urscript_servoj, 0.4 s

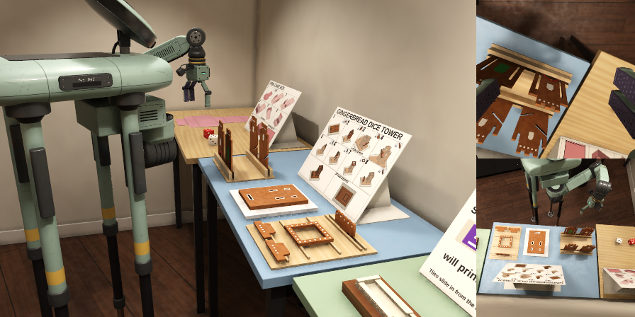R joints -95 113 48 112 49 115 145, 496 164 1127, 0 0 -100, 0 100 0, 120. Torso joints 618. Base. Camera -288 -1116 1418, 57 75 -32, 80 -61 1
servoj([-1.6646, 1.9707, 0.8376, 1.9545, 0.8578, 2.0099, 2.5292])
rq_move(0)
set_torso([0.618])
set_base([0.000, 0.000, 0.0000])

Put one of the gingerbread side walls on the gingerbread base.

servoj([-1.5305, 1.9731, 0.8775, 1.9419, 0.8859, 1.9884, 2.2235])
rq_move(38)
set_base([0.000, 0.000, 0.0001])
